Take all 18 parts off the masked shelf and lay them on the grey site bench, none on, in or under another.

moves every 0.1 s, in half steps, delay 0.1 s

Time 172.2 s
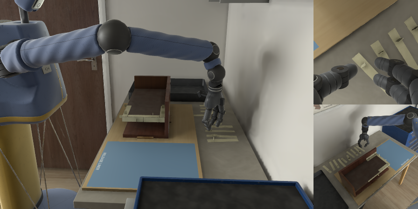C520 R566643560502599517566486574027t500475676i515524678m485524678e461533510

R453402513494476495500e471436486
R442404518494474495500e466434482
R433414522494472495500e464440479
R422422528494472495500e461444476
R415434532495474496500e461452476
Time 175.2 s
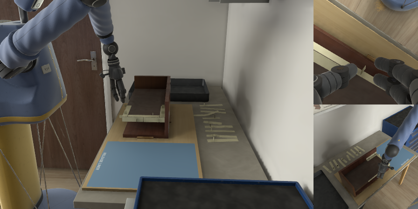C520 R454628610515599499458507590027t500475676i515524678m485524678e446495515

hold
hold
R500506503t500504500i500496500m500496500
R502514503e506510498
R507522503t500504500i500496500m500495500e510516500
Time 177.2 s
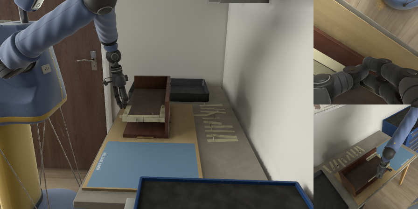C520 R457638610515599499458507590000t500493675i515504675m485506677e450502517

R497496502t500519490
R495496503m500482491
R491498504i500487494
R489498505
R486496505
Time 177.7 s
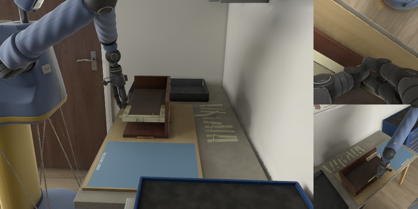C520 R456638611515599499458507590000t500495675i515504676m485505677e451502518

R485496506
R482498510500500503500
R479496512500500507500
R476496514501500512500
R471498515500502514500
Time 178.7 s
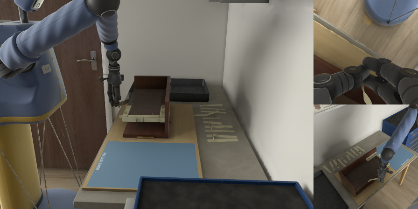C520 R444637617494600501458497591000t500495674i515504676m485504677e453504519

R471476515501500519500
R475460513500500514500
R480450509500500510500
R486452505
R493466505500500503500e486482490
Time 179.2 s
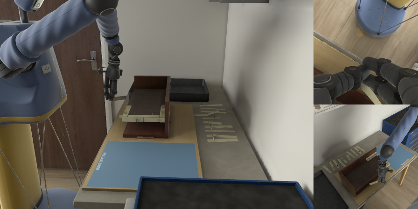C520 R438628619483599501458492591000t500495674i515504676m485504677e451503518

R498482504e491490494
Re498500494
hold
R497498502
R497496502t500517491i500488495m500487494
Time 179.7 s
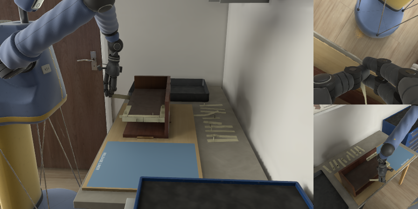C520 R438625620482598501458492591000t500495674i515504676m485504677e449500517

R500486500t500513493i500490496m500489495
R506472498t500511494i500492497m500491496
R517454493502504499500t500509495i500493497m500492496
R529438485503508498500t500508496i500494498m500493497e461472459
R546430475504512495500t500508497i500495498m500494498
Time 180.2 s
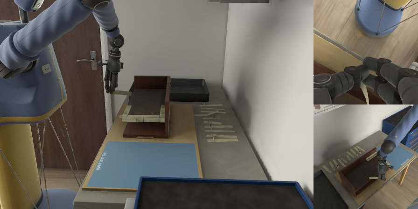C520 R442617618483599503461491592000t500495675i515504676m485504677e444495512

R563428468506518491500t500507497m500495498
R577440461509524489500i500496498
R584454456510528486500e455502429
R592464453509530482500t500506497m500495498e456506430
R591472456510528479500m500496498e463516433
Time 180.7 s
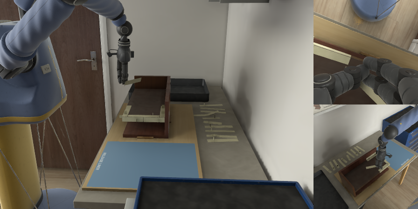C520 R463602606496599513481486597000t500494675i515505677m485504678e432493494

R593480455514528478500e465530429
R596484453514528478500i500496499e468536430
R595490451515528480500e471542435
R598494451516528481500e475546437
R596498453517528486500e480550443
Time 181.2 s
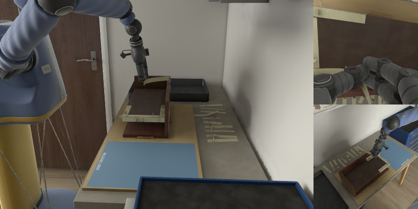C520 R487599594515596524501476597000t500494675i515505677m485505678e425500480

R597502454519528492500e486554449
R599506453519526496500e491556455
R599506453520524501500e496554463
R599512453522524507500e505556472
R597514454522522511500e514550485
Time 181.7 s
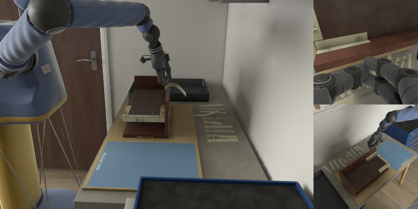C520 R514600581524590535523459588000t500494675i515505677m485505678e422513469

R602516453521522517500e525550497
R602518453521520520500e534546510
R598522456520518522500e542540522
R597522457520518525500
R597526457518520526500
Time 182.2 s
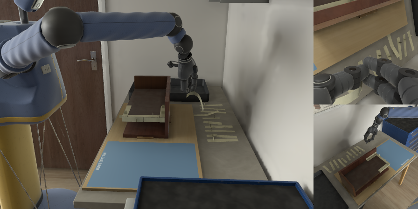C520 R544606567514585550549450571000t500494675i515505677m485505678e433525472

R598532459516520526500
R595536461516518523500
R593540462516518523500e571544575
R590546462513518518500e572542586
R586550467509516513500
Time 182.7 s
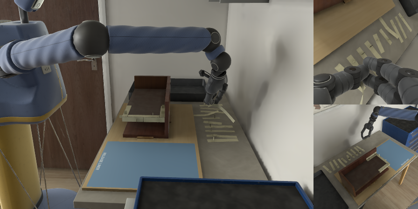C520 R570617555504579562571455554000t500494675i515505677m485505678e451536491

R577556471507512507500
R567560478504508502500
R544560486500504500500
R521558495
R494556499
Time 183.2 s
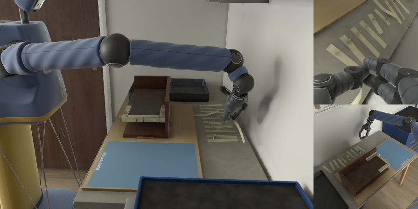C520 R585633549504576565576456548000t500494675i515505677m485505678e464549509

R474558501
R461554503m500497498
R455554505
R456548506
R457546505
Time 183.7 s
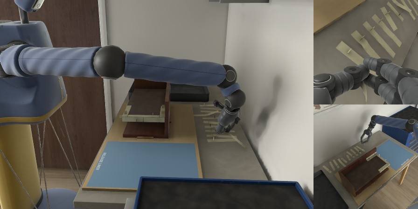C520 R576649549505577564576456548000t500495675i515505677m485505678e458557495

R462540505e483526468
R468534503e488522476
R475526503e494522485
R479520505e495520493
R485512503
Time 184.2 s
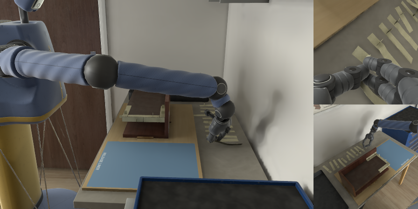C520 R569658550504577564576456548000t500495675i515505677m485505678e453561487

R490506502
Rt500507496m500496499
R497498502
hold
hold
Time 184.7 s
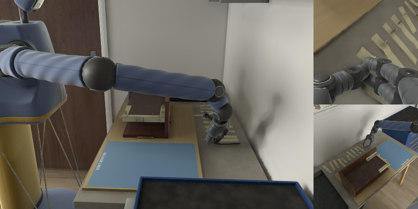C520 R568659550504577564576456548000t500495675i515505677m485505678e452562485

Rt500504498i500498499m500498499
Rt500501500i500499500m500501500
Rt500499500i500502500m500502500
Rt500497500i500503500m500503500
Rt500496500i500504500m500504500
